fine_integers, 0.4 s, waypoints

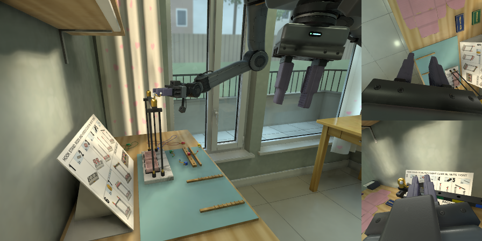R 484 -246 362, 93 37 7, 37 -93 2, 13. L 342 245 404, 16 0 -99, 81 -57 13, 34. Base. Camera 654 490 472, -33 -90 -30, -94 35 -2
48417,-24626,36195,-19426,-3942,-20823,1293,34232,24500,40401,27137,14188,2217,3378,0,0,0

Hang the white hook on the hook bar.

49321,-24147,35855,-19039,-3752,-21061,697,34233,24474,40396,27131,14186,2204,3378,3,-23,-1
